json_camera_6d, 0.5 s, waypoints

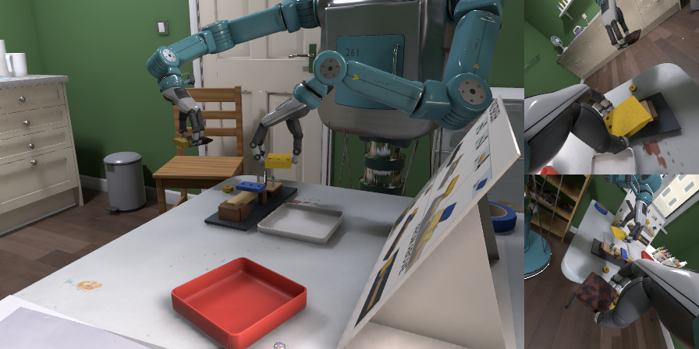R -192 -97 1136, 2 95 31, 60 23 -76, 51, tips 14 12 124, 21 78 125, 4 78 125. L 37 -38 938, 2 95 30, 99 2 -10, 51, tips 15 -13 124, 21 -79 126, 4 -80 125. Base. Camera 1098, -2 -95 -30
{"right": {"position": [-0.192, -0.097, 1.136], "rotation": [0.796, -0.198, 0.572, 0.605, 0.235, -0.761], "gripper": 0.051, "thumb": [0.014, 0.012, 0.124], "index": [0.021, 0.078, 0.125], "middle": [0.004, 0.078, 0.125]}, "left": {"position": [0.037, -0.038, 0.938], "rotation": [0.104, -0.299, 0.948, 0.994, 0.016, -0.104], "gripper": 0.051, "thumb": [0.015, -0.013, 0.124], "index": [0.021, -0.079, 0.126], "middle": [0.004, -0.080, 0.125]}, "base": [0.000, 0.000, 0.000]}

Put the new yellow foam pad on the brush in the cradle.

{"right": {"position": [-0.192, -0.097, 1.136], "rotation": [0.796, -0.196, 0.572, 0.605, 0.227, -0.763], "gripper": 0.036, "thumb": [0.016, 0.032, 0.121], "index": [0.021, 0.067, 0.124], "middle": [0.004, 0.070, 0.123]}, "left": {"position": [0.017, -0.046, 0.980], "rotation": [0.401, -0.280, 0.872, 0.916, 0.106, -0.387], "gripper": 0.036, "thumb": [0.015, -0.030, 0.122], "index": [0.020, -0.068, 0.124], "middle": [0.004, -0.073, 0.124]}, "base": [0.000, 0.000, 0.000]}
